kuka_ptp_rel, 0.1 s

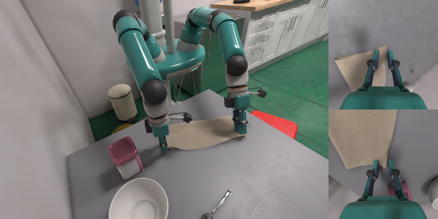R joints 19 58 60 -22 57 105, 597 -390 756, 0 0 -100, 92 -39 -1, 22. L joints -23 85 39 -28 38 105, 708 -114 760, 44 -19 -88, 81 -34 48, 22. Torso joints 492. Camera 935 -531 1229, -69 33 -64, 51 85 -10

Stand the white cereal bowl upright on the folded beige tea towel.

R: PTP_REL {A1 0.01, A2 0.06, A3 -0.06, A4 0.00, A5 -0.03, A6 -0.01}
R: GRIP(22.1)
L: PTP_REL {A1 -0.01, A2 -0.12, A3 0.23, A4 -0.08, A5 -0.11, A6 0.11}
